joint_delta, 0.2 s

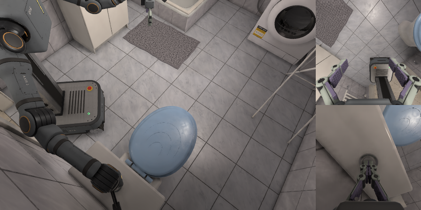R joints 37 63 46 46 -101 -142, 407 -704 807, -2 0 -100, 98 22 -2, 0. L joints 56 0 59 0 -115 0, 641 216 829, 0 0 -100, 0 -100 0, 106. Torso joints 565. Camera 523 -778 1646, 11 44 -89, 99 -13 6

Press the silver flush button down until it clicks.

R492498499503507502500 L501500499500500500500
